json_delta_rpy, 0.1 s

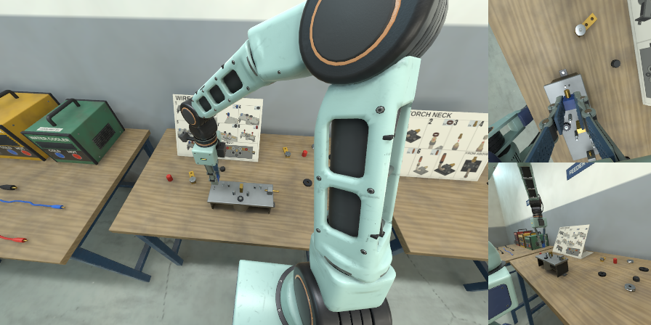R 362 285 164, 0 -2 -100, 100 -4 0, 20. Base. Camera -3 143 691, 64 6 -76, 10 -100 0

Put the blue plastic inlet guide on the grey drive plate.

{"arm": {"position": {"x": -0.2, "y": 2.8, "z": -9.8}, "rotation": {"roll": -0.1, "pitch": 0.1, "yaw": 0.8}, "grip": 0.00}}
